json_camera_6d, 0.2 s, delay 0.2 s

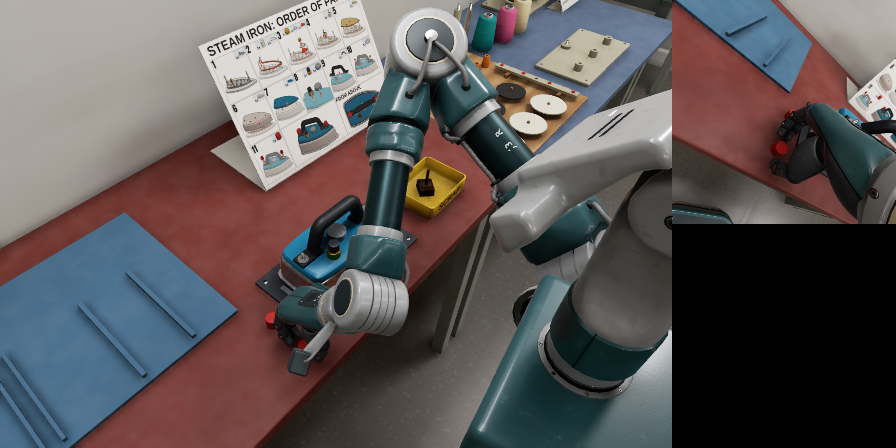R -49 186 771, 0 69 72, -75 -48 46, 36, tips 15 22 124, 24 72 125, 7 73 125, -10 40 66, -21 39 59. Base. Camera 707, 0 -69 -72
{"arm": {"position": [-0.049, 0.186, 0.771], "rotation": [-0.663, 0.540, -0.519, -0.749, -0.477, 0.460], "gripper": 0.036, "thumb": [0.015, 0.022, 0.124], "index": [0.024, 0.072, 0.125], "middle": [0.007, 0.073, 0.125], "ring": [-0.010, 0.040, 0.066], "little": [-0.021, 0.039, 0.059]}, "base": [0.000, 0.000, 0.000]}

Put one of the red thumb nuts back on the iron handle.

{"arm": {"position": [-0.049, 0.186, 0.771], "rotation": [-0.663, 0.540, -0.519, -0.749, -0.477, 0.460], "gripper": 0.026, "thumb": [0.015, 0.026, 0.124], "index": [0.024, 0.067, 0.125], "middle": [0.007, 0.068, 0.125], "ring": [-0.010, 0.040, 0.066], "little": [-0.021, 0.039, 0.059]}, "base": [0.000, 0.000, 0.000]}
